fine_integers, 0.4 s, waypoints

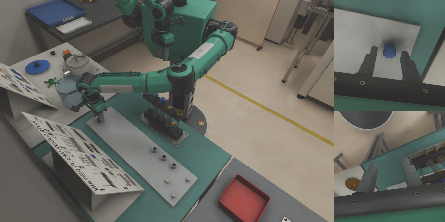R 291 24 251, 0 0 -100, 52 85 0, 44. L 596 -159 39, 1 0 -100, -29 -96 0, 42. Camera 1052 388 826, -60 -26 -75, -42 91 2
29083,2409,25094,8478,30221,24,4405,59643,-15903,3899,-31035,4673,-110,4162

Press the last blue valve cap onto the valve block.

29077,2413,25127,8474,30216,6,4404,59642,-15923,2693,-31055,4609,-83,4162
